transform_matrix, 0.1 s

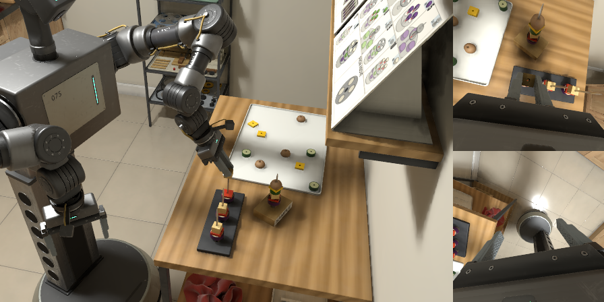R 402 -310 224, 0 0 -100, -57 -82 0, 110. L 548 161 153, 52 16 -84, 29 -96 0, 24. Base. Camera 1005 -741 1053, -35 69 -63, 88 48 3
right matrix: 0.820 -0.573 0.000 0.402 -0.573 -0.820 0.002 -0.310 -0.001 -0.001 -1.000 0.224; gripper: 0.110
left matrix: 0.804 0.288 0.520 0.548 0.242 -0.958 0.157 0.161 0.543 -0.001 -0.840 0.153; gripper: 0.024
base: 0.000 0.000 0.000

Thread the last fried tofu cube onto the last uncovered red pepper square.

right matrix: 0.820 -0.573 0.000 0.402 -0.573 -0.820 0.001 -0.309 -0.001 -0.001 -1.000 0.224
left matrix: 0.804 0.288 0.520 0.548 0.241 -0.958 0.158 0.162 0.543 -0.001 -0.840 0.112; gripper: 0.000
base: 0.000 0.000 0.001
